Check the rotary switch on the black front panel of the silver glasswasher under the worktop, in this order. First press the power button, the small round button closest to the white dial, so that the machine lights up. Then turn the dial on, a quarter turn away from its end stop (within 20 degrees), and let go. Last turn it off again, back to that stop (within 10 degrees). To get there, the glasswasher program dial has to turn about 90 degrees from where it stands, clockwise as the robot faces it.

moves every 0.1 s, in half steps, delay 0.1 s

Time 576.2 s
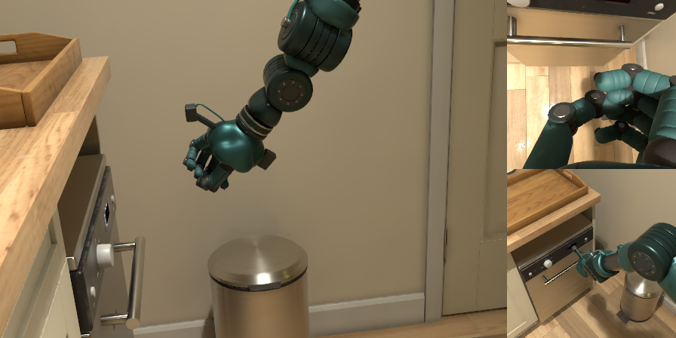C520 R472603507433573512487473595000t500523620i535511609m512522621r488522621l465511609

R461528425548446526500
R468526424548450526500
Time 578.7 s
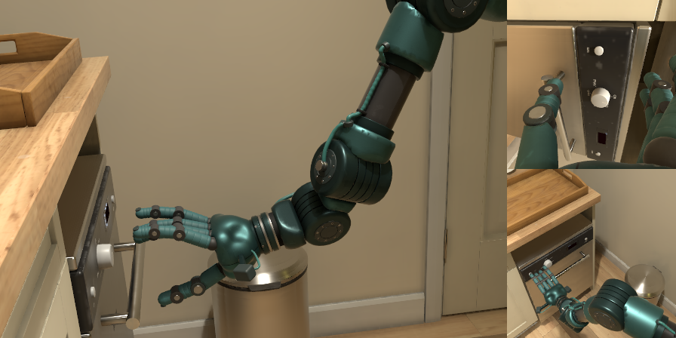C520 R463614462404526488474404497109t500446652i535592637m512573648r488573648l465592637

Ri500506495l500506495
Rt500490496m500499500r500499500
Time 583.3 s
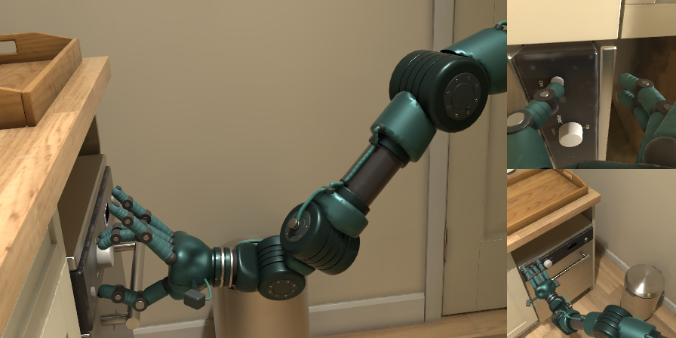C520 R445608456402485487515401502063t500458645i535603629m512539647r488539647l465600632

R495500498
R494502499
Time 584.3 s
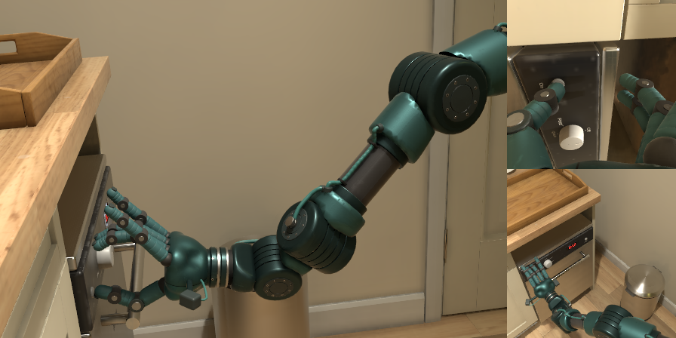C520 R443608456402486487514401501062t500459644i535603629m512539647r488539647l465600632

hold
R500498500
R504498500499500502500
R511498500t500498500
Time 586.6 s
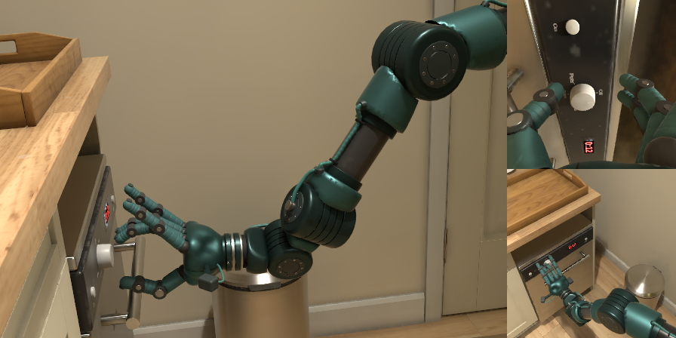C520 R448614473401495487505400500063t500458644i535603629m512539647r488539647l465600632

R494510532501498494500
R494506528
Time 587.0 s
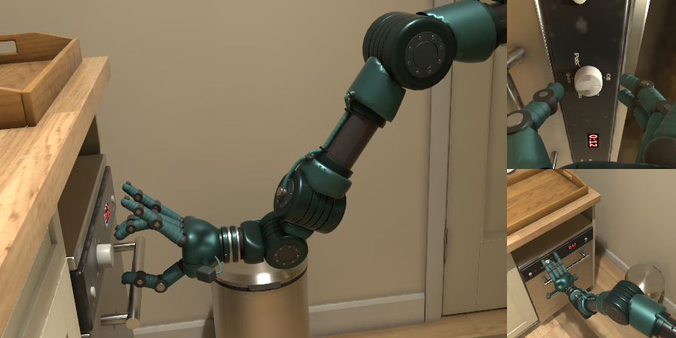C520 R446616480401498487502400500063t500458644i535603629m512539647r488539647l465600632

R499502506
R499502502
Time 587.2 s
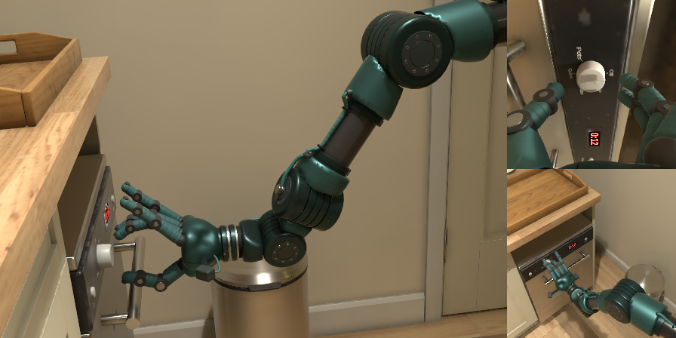C520 R446616481401499487501400500063t500458644i535603629m512539647r488539647l465600632

hold
R499500502
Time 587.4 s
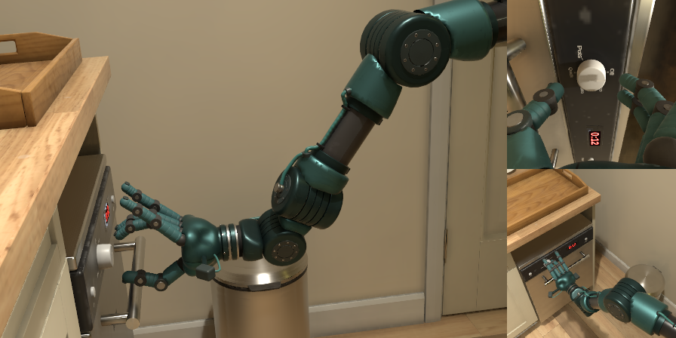C520 R446617482401500487500400499063t500458644i535603629m512539647r488539647l465600632

hold
hold
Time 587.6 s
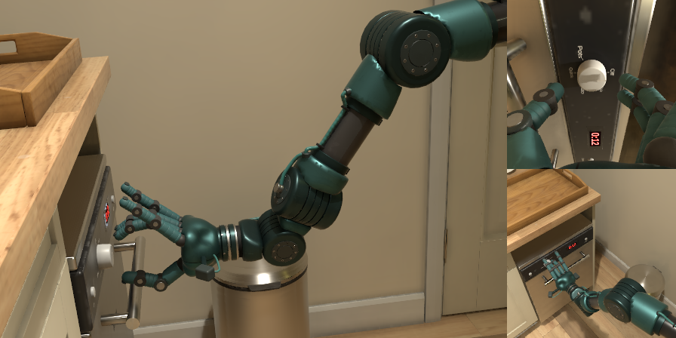C520 R446617482401500487500400499063t500458644i535603629m512539647r488539647l465600632

R498500499t500501500l500502498
R492500499
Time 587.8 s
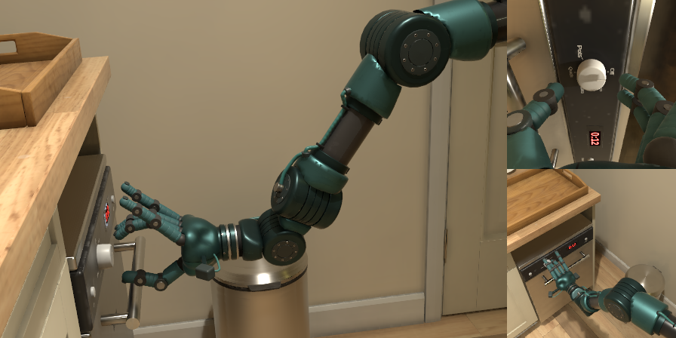C520 R446617482401500487500400499063t500458644i535603629m512539647r488539647l465600632

R487500499m500499500r500499500l500503497
R487502499t500505500i500498502m500496500r500496500l500502498
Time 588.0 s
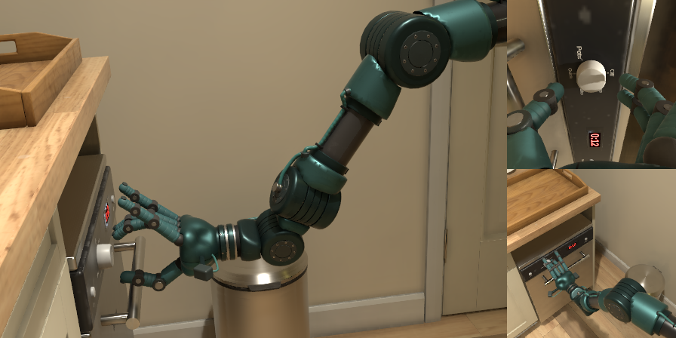C520 R445617482401500487500400499063t500458644i535603629m512539647r488539647l465599632

R487500499t500501500i500500499m500499500r500499500l500504497
R490500498498500499500t500504500i500499501m500497500r500497500l500503497
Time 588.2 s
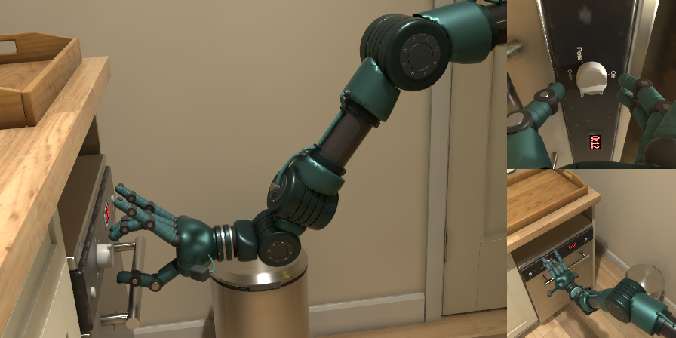C520 R443617482401500487500400499059t500460644i535602630m512537647r488537647l465598633

R490500498t500501500i500500499m500499500r500499500l500504496
R488502497t500503500m500498500r500498500l500501499
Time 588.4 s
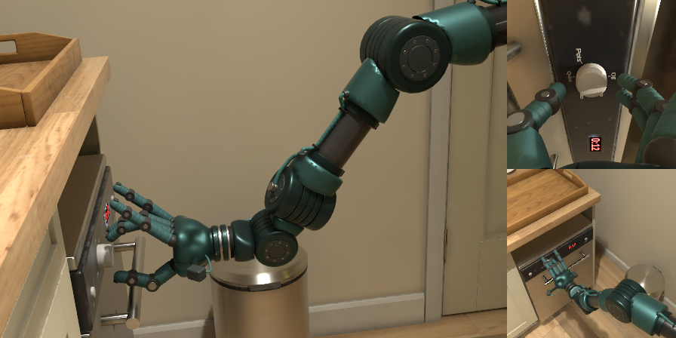C520 R442617481401500487500400500058t500461644i535600631m512537647r488537647l465601631

R487502499t500506499i500499500m500495499r500495499l500497503
R487500499t500501500i500503497m500499500r500499500l500501499
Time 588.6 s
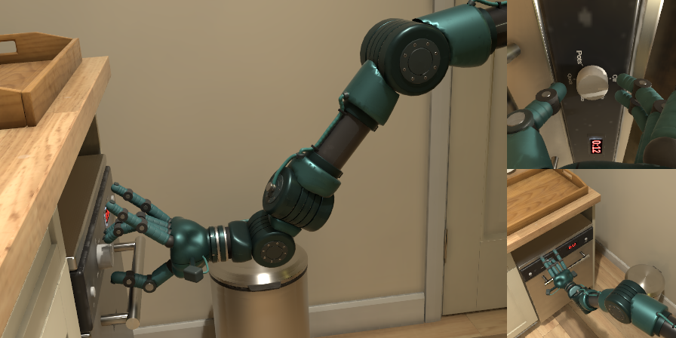C520 R441617481401500487500400500057t500461644i535599632m512536647r488536647l465602630

R490502498i500502498l500501499
R488500497i500506495
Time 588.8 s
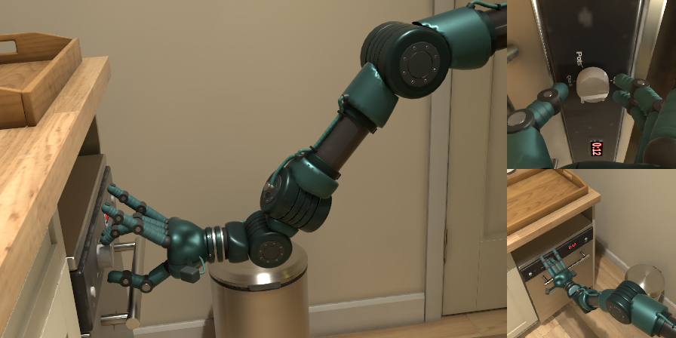C520 R440617481401500487500400500053t500463644i535597634m512534646r488534646l465601631

R492500499l500503497
Ri500506495
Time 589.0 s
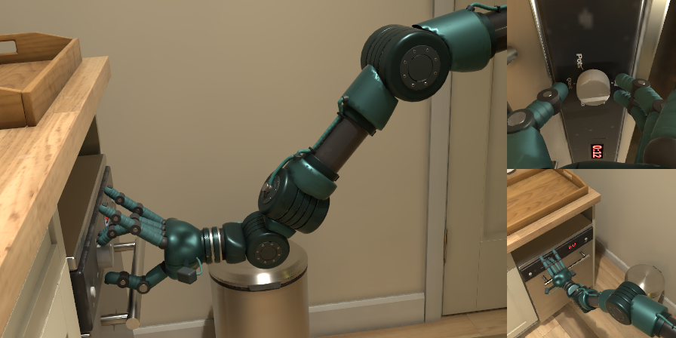C520 R439617481401500487500400500054t500463644i535597634m512535646r488535646l465600632

R500502500i500502498
Ri500501499
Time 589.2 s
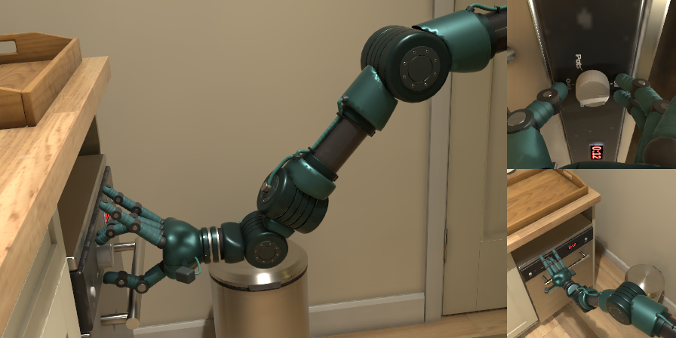C520 R439617481401500487500400500054t500463644i535602630m512535647r488535647l465600631

Ri500501499
Rt500502500m500498500r500498500l500503498
Rt500505500m500495500r500495500
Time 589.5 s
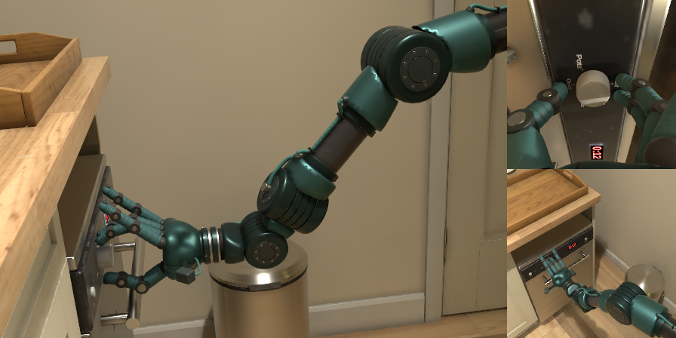C520 R439617481401500487500400500054t500463644i535601631m512535647r488535647l465600631

hold
Rt500502500m500499500r500499500
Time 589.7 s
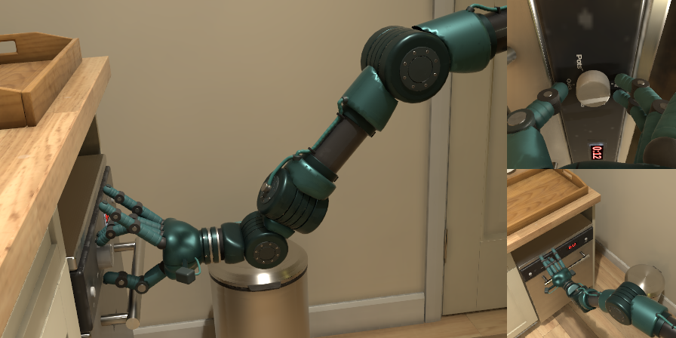C520 R439617481401500487500400500051t500464644i535601631m512533647r488533647l465601630

Rt500507499i500499500m500495499r500495499l500497502
Rt500502500i500502498m500499500r500499500l500501500
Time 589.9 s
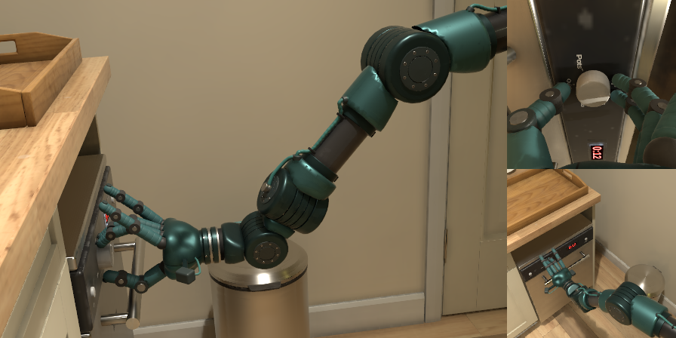C520 R439617481401500487500400500047t500466644i535601631m512531647r488531647l465602629

Rt500504500i500501499m500497500r500497500l500500501
Rt500501500i500504496m500500501r500500501l500502498
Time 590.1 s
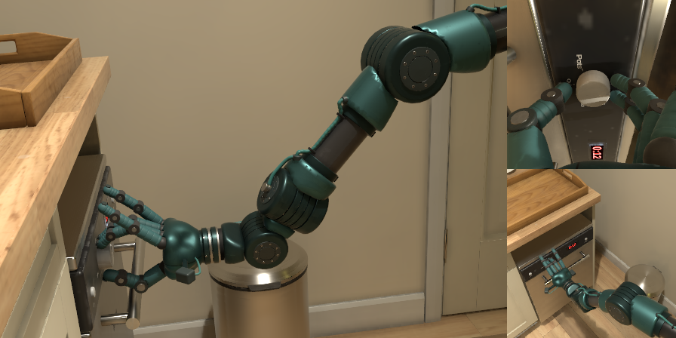C520 R439617481401500487500400500043t500468644i535599633m512529646r488529646l465601631

Rt500504500m500496500r500496500
Ri500503497m500497500r500497500
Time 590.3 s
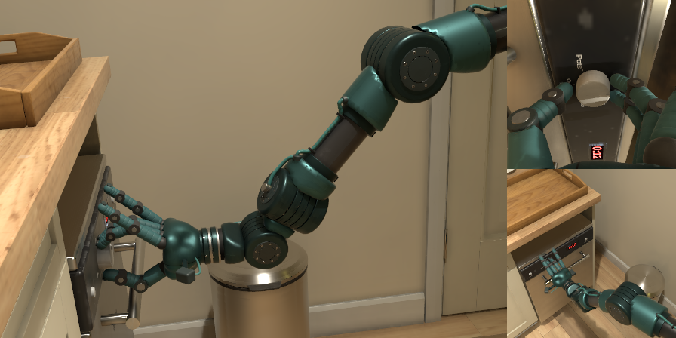C520 R439617481401500487500400500042t500469644i535599632m512529646r488529646l465603629

Rt500510498i500501499m500492498r500492498l500499500
Rt500502500i500504496m500498500r500498500l500504497
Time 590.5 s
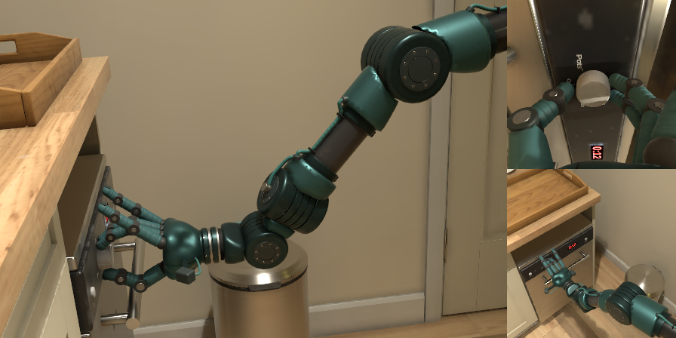C520 R439617481401500487500400500038t500471644i535599633m512527647r488527647l465599632

Rt500502500i500504496m500498500r500498500
Rt500504499i500501499m500496499r500496499l500502498
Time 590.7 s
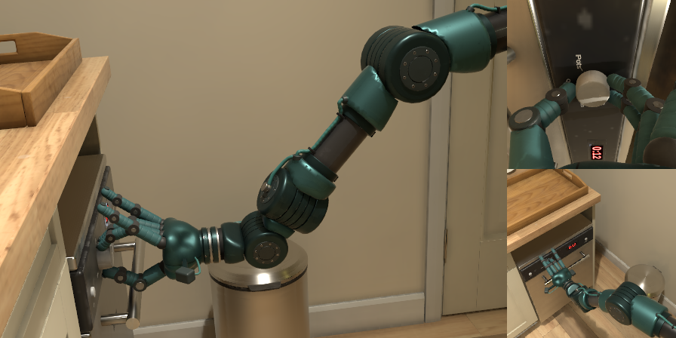C520 R438617481401500487500400500033t500473644i535598633m512525646r488525646l465597634

Rt500508498i500498502m500493498r500493498l500497503
Rt500513496i500496503m500489497r500489497l500494504
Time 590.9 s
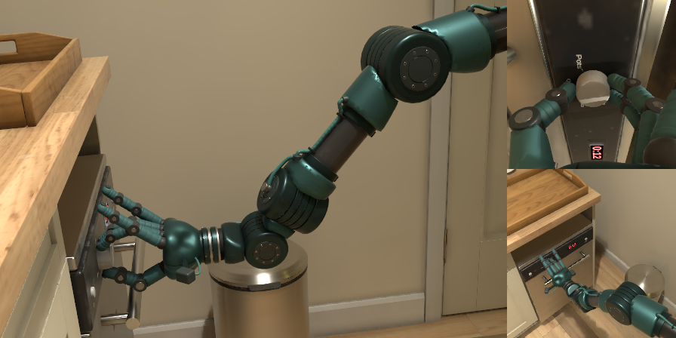C520 R439617481401500487500400500034t500473644i535597634m512525646r488525646l465599632

Rt500514496i500496503m500488497r500488497l500494504
Rt500515495i500495503m500486496r500487496l500494504
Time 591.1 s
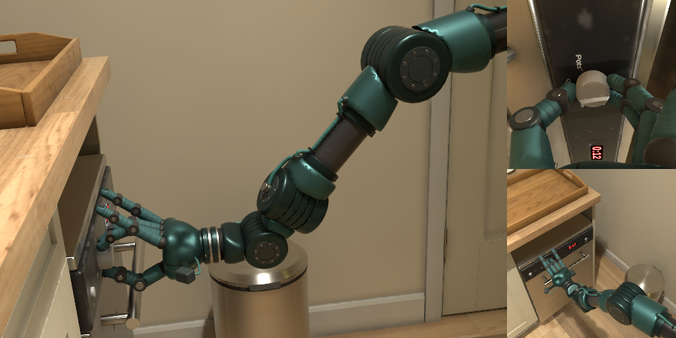C520 R439617481401500487500400500032t500474644i535596635m512524646r488524646l465596635

Ri500495504r500487496l500493504
Ri500494504l500493504
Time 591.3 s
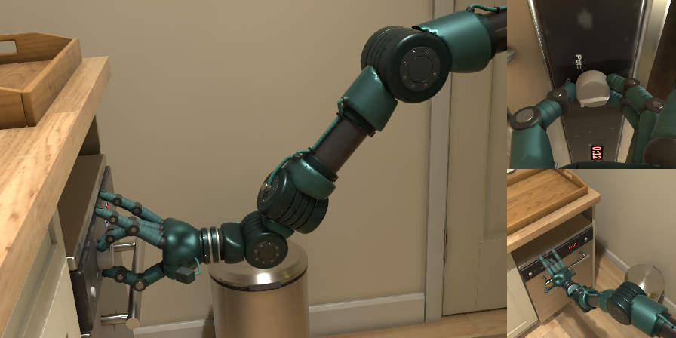C520 R438617481401500487500400500031t500475644i535593637m512524646r488524646l465592637

Ri500494503l500493504
Ri500497502l500493504
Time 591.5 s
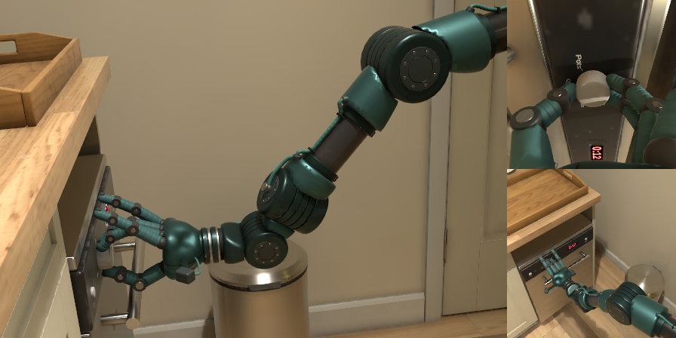C520 R438617481401500487500400500030t500475643i535590639m512523646r488523646l465588640

Ri500497501l500493503
Ri500497502
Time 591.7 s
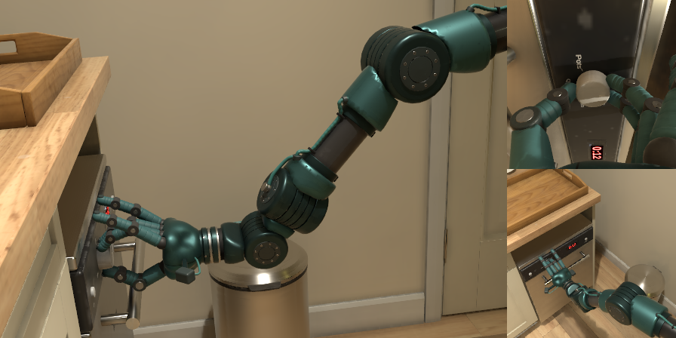C520 R438617481401500487500400500030t500475643i535585642m512523646r488523646l465583643

hold
hold
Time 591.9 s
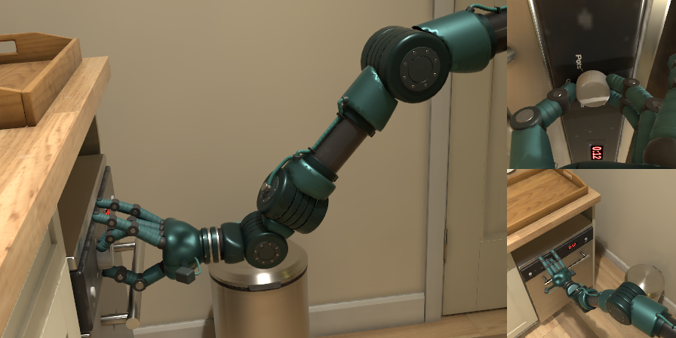C520 R438617481401500487500400500030t500475643i535584643m512523646r488523646l465579644

R500500500493502497500
R500500500484500497500i500501499
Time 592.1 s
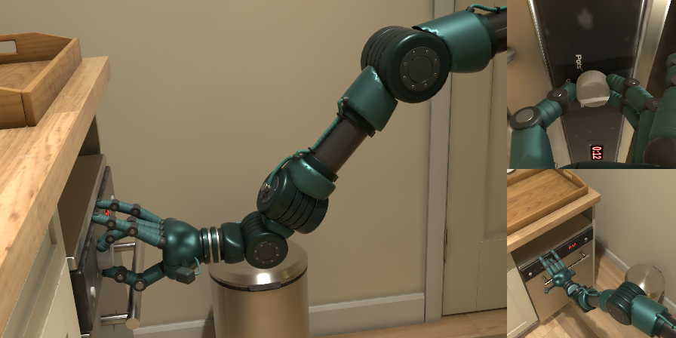C520 R438617481401500487500400500030t500475643i535583644m512523646r488523646l465578645

R500500500473500497500
R500502500465500495500
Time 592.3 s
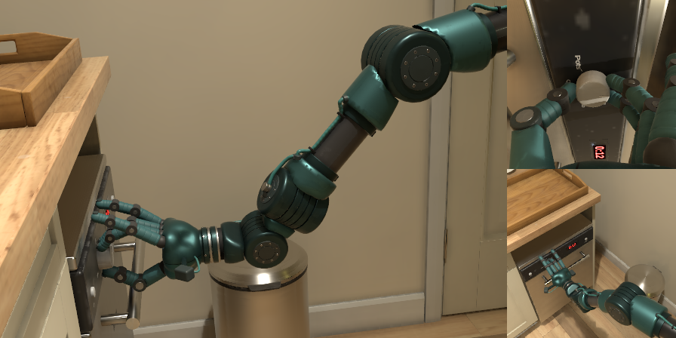C520 R438617481401500487499400505030t500475643i535583644m512523646r488523646l465578645

R500502500461500493500i500498501
R500502500459500494500
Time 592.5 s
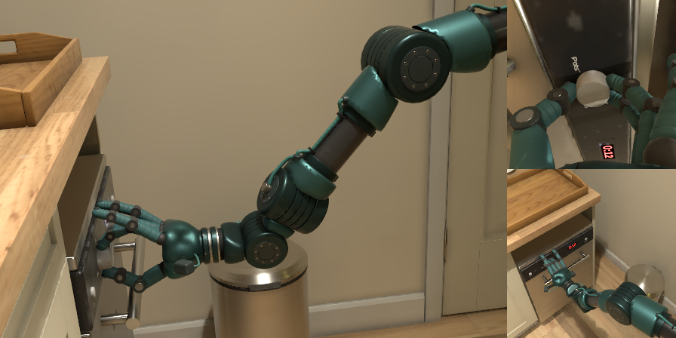C520 R438617481401500487498401514030t500475643i535583643m512523646r488523646l465578645

R500502500459500494500
R500502500460500495500
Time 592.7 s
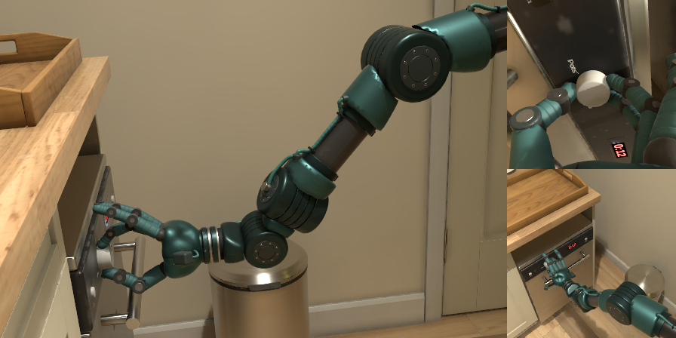C520 R438617481401500487496405531030t500475643i535582644m512523646r488523646l465578645

R499502502461500493500
R499502502461500493500
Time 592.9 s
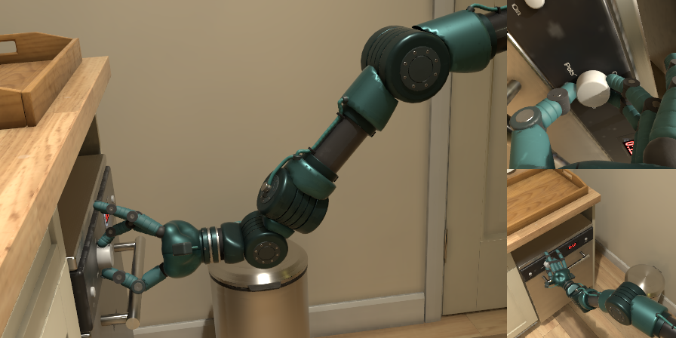C520 R438617480401500487494411544030t500475643i535581644m512523646r488523646l465578645

R501502503459500493500
R502502501459500494500
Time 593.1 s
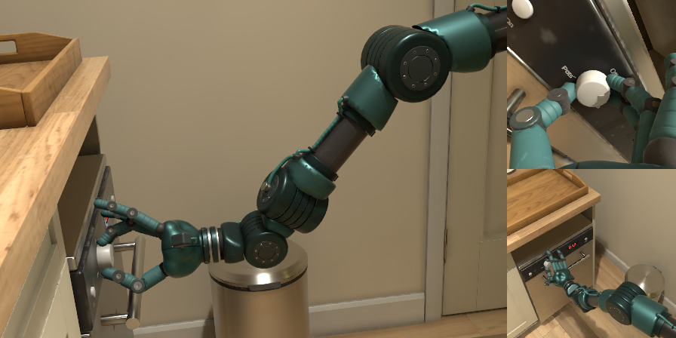C520 R438617480401500487492418556030t500475643i535581644m512523646r488523646l465578645

R500502500459500494500
R500502500460500495500
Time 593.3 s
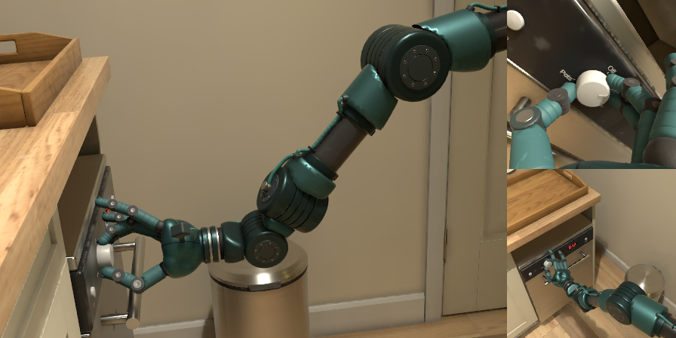C520 R439617480401500487491427568030t500475643i535581644m512523646r488523646l465578645

R499502502461500493500
R499502502461500493500
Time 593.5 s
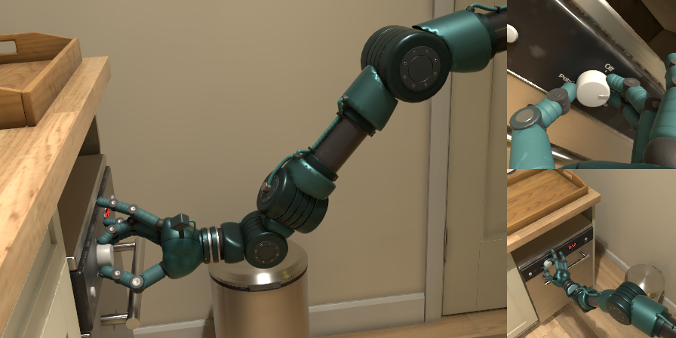C520 R439617480401500487490437577030t500475643i535581644m512523646r488523646l465578645

R501502503459500493500
R501502503460500495500
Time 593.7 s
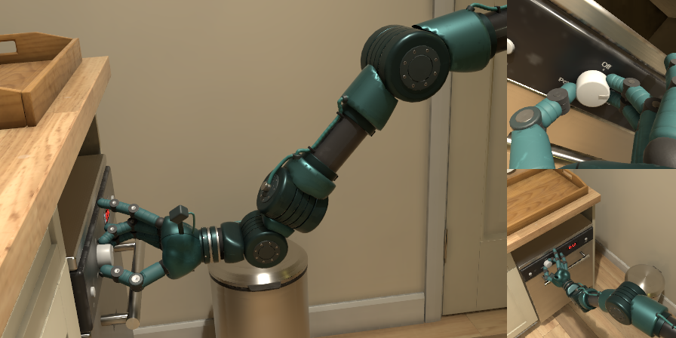C520 R438617480401500487488449585030t500475643i535581644m512523646r488523646l465578645

R501504503460500495500
R501504503460500495500
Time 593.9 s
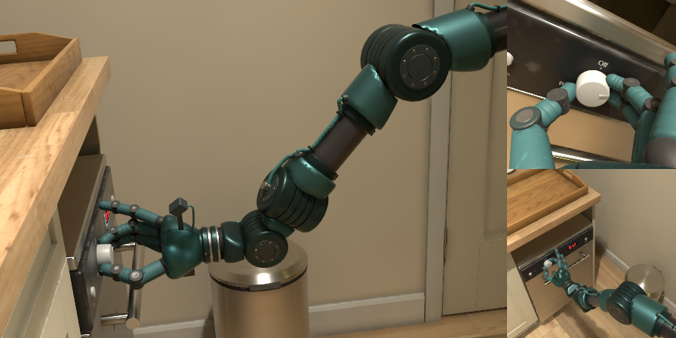C520 R439617480401500487487462592030t500475643i535581644m512523646r488523646l465578645

R501502503459500493500
R501502503461500493500
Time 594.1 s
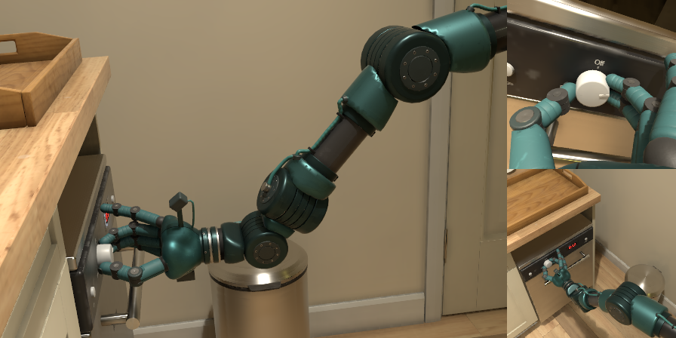C520 R439617480401500486487472595030t500475643i535581644m512523646r488523646l465578645

R501502503466500493500
R501504503473500497500
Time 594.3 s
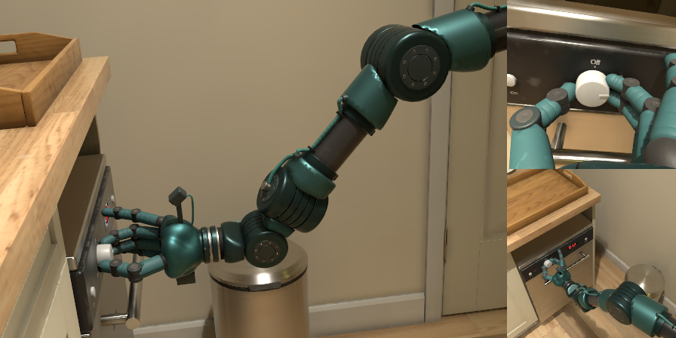C520 R439617480401500486487489599030t500475644i535581644m512523646r488523646l465578645

R501504503486500498500
hold
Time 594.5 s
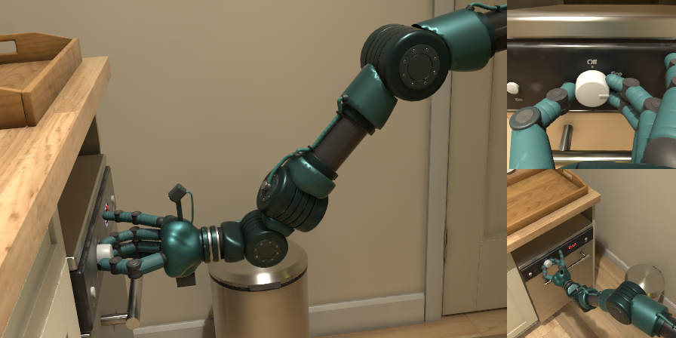C520 R439617480401500486486498599030t500474644i535581644m512523646r488523646l465578645

hold
R500500500500500500500
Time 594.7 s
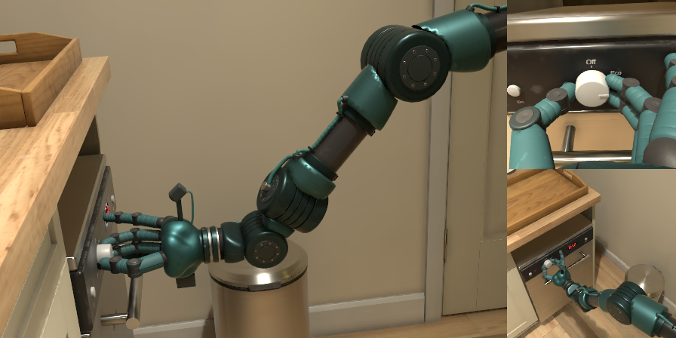C520 R439617480401500486486502599030t500474644i535581644m512523646r488523646l465578645

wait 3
Rt500510497m500493498r500493498
Rt500502500m500499500r500499500
Rt500499500m500501500r500501500
hold
Rt500499500m500501500r500501500
hold
Rt500496500i500501499m500504500r500505500l500502499
Rt500491500i500510494m500510500r500509500l500511494
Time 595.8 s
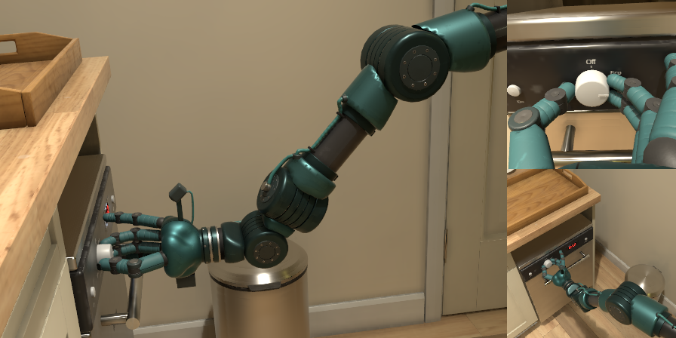C520 R439617480401500486486502599035t500472644i535581644m512525646r488525646l465578645

Rt500487500i500514492m500512500r500511500l500517491
Rt500488500i500513491m500511500r500511500l500514492
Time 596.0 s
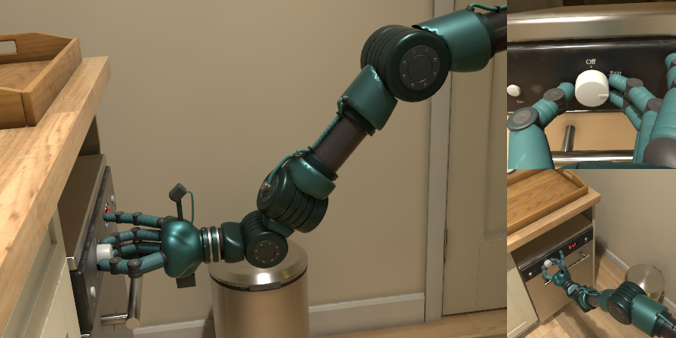C520 R439617480401500486486502599041t500470644i535584643m512529646r488529646l465581643

Ri500511492l500513491
Ri500508493l500509493
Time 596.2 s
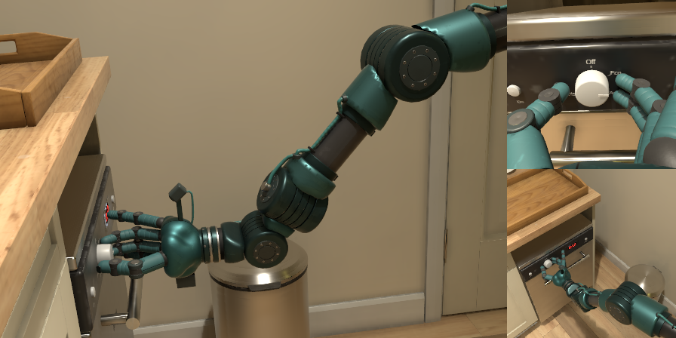C520 R439617480401500486486502599052t500464644i535592638m512535646r488534646l465591638

Ri500506495
hold
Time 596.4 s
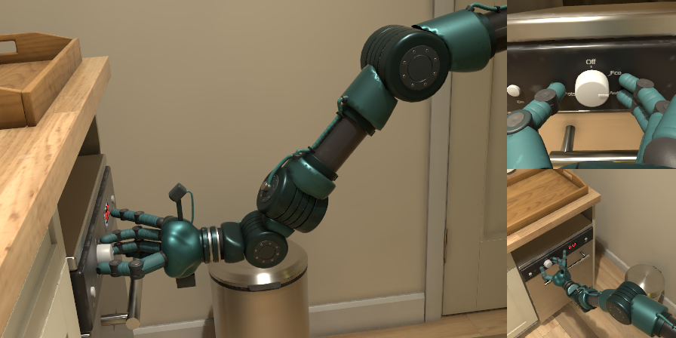C520 R439617480401500486486502599061t500460644i535598633m512539646r488539646l465598633

Ri500504496l500501499
Rl500501499
hold
Ri500503498l500502498
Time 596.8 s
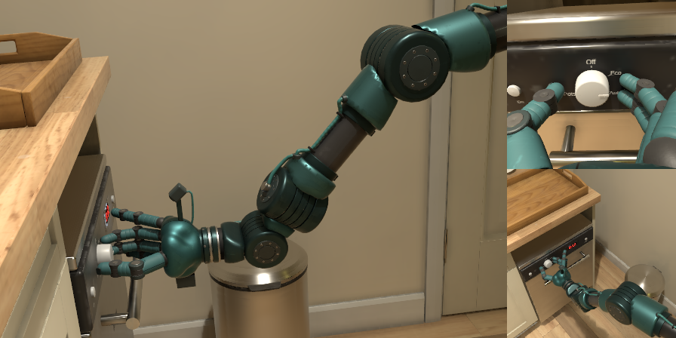C520 R439617480401500486486502599063t500458644i535600632m512539646r488539646l465601631

hold
hold
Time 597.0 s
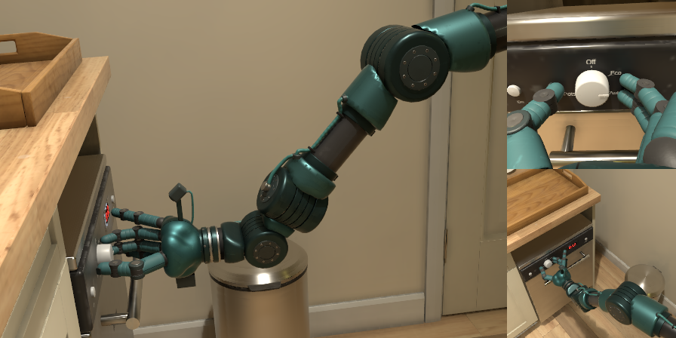C520 R439617480401500486486502599063t500458644i535600631m512539646r488539646l465601631

hold
hold
hold
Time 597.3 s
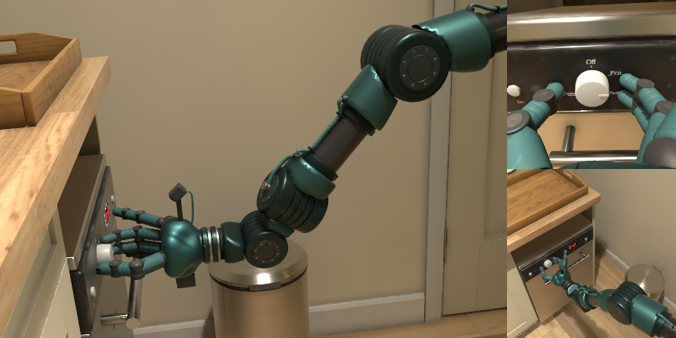C520 R439617480401500486486502599063t500458644i535602629m512539646r488539646l465601631

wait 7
Rt500503500m500497500r500497500l500502498
Rt500505500m500495500r500495500
hold
Rt500505500m500495500r500495500l500502498
